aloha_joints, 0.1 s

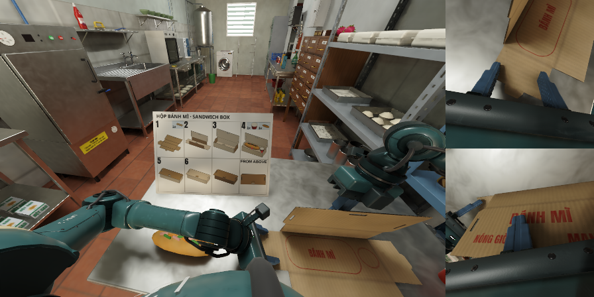R joints 94 62 -90 119 -73 86 48, 362 -206 952, -13 21 -97, 15 -96 -23, 0. L joints 45 29 -82 130 -149 62 28, 301 -68 837, 26 -65 -71, -93 -37 0, 62. Torso joints 354. Base. Camera 112 20 1296, 78 17 -60, 21 -98 0
[0.793, 0.511, -1.432, 2.268, -2.609, 1.077, 0.491, 0.57, 1.637, 1.082, -1.570, 2.083, -1.283, 1.499, 0.829, 0.00, 0.354, 0.000, 0.000, 0.000]

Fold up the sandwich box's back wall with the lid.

[0.782, 0.494, -1.454, 2.227, -2.612, 1.090, 0.490, 0.57, 1.674, 0.901, -1.551, 1.866, -1.166, 1.622, 0.851, 0.00, 0.353, 0.000, 0.000, 0.000]
